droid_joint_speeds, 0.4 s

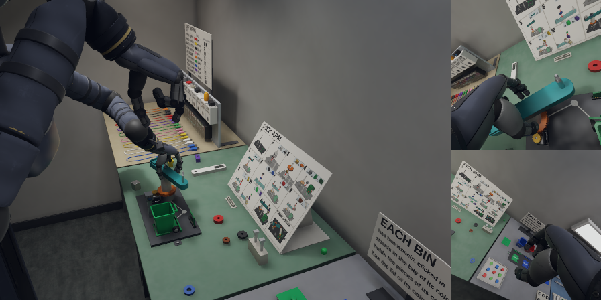R joints 93 70 -44 119 92 -103 37, 420 -301 557, 0 0 -100, 98 19 0, 23, tips 14 21 124, 15 74 125, 6 43 74, -10 40 66, -21 39 59. L joints 37 45 -70 125 14 -102 101, 430 200 138, 0 0 -100, -83 -56 1, 54, tips 14 -12 124, 23 -81 126, 7 -81 125, -10 -41 63, -21 -39 56. Torso joints 821. Base. Camera 426 -872 788, 17 87 -47, 98 -18 1

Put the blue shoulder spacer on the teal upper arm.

[0.00, 0.00, 0.00, 0.00, 0.00, 0.00, 0.00, 0.76, 0.000, 0.000, 0.000, 0.000, 0.000, 0.000, 0.000, 0.000, 0.000, 0.000, 0.000, 0.000, 0.000, 0.000, 0.000, 0.18, -0.02, 0.20, 0.22, 0.25, -0.31, -0.14, 0.44, 0.002, -0.002, 0.000, 0.000, 0.000, 0.000, 0.000, 0.000, 0.000, 0.000, 0.002, 0.005, -0.002, 0.000, 0.008, 0.000, 0.000, 0.000, 0.000]
